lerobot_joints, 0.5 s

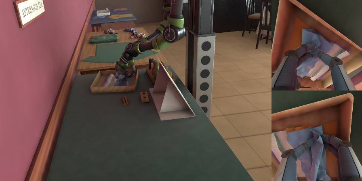R joints -19 -19 86 -45 -36 -114, 365 -178 27, 8 -2 -100, -95 29 -8, 19, tips 0 -18 144, 12 18 146, -12 19 146. L joints -44 -1 73 -46 -50 -95, 428 -22 54, 12 -10 -99, 96 26 9, 0, tips 0 -3 142, 12 -14 146, -12 -16 144. Torso joints 840. Base. Camera 467 1622 743, -7 -90 -42, -99 11 -7
{"right_j1.pos": -19.2, "right_j2.pos": -19.2, "right_j3.pos": 85.5, "right_j4.pos": -44.9, "right_j5.pos": -36.3, "right_j6.pos": -113.6, "right_grip.pos": 15, "right_thumb_x.pos": 0.0, "right_thumb_y.pos": -17.8, "right_thumb_z.pos": 143.9, "right_index_x.pos": 11.5, "right_index_y.pos": 18.2, "right_index_z.pos": 145.7, "right_middle_x.pos": -11.5, "right_middle_y.pos": 19.1, "right_middle_z.pos": 145.7, "left_j1.pos": -43.5, "left_j2.pos": -0.9, "left_j3.pos": 73.4, "left_j4.pos": -46.5, "left_j5.pos": -50.0, "left_j6.pos": -95.3, "left_grip.pos": 0, "left_thumb_x.pos": 0.0, "left_thumb_y.pos": -2.5, "left_thumb_z.pos": 142.3, "left_index_x.pos": 11.5, "left_index_y.pos": -13.6, "left_index_z.pos": 146.2, "left_middle_x.pos": -11.5, "left_middle_y.pos": -15.6, "left_middle_z.pos": 143.9, "t1.pos": 840.3, "forward.pos": 0.0, "left.pos": 0.0, "turn_left.pos": 0.0}

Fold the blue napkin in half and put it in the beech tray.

{"right_j1.pos": -15.6, "right_j2.pos": -17.0, "right_j3.pos": 84.7, "right_j4.pos": -33.0, "right_j5.pos": -38.1, "right_j6.pos": -126.1, "right_grip.pos": 21, "right_thumb_x.pos": 0.0, "right_thumb_y.pos": -21.8, "right_thumb_z.pos": 145.9, "right_index_x.pos": 11.5, "right_index_y.pos": 20.4, "right_index_z.pos": 146.8, "right_middle_x.pos": -11.5, "right_middle_y.pos": 21.2, "right_middle_z.pos": 146.7, "left_j1.pos": -43.5, "left_j2.pos": -0.9, "left_j3.pos": 73.4, "left_j4.pos": -46.5, "left_j5.pos": -50.0, "left_j6.pos": -95.3, "left_grip.pos": 0, "left_thumb_x.pos": 0.0, "left_thumb_y.pos": -14.3, "left_thumb_z.pos": 134.9, "left_index_x.pos": 11.5, "left_index_y.pos": 0.5, "left_index_z.pos": 140.8, "left_middle_x.pos": -11.5, "left_middle_y.pos": -10.3, "left_middle_z.pos": 142.1, "t1.pos": 840.3, "forward.pos": 0.0, "left.pos": 0.0, "turn_left.pos": 0.0}
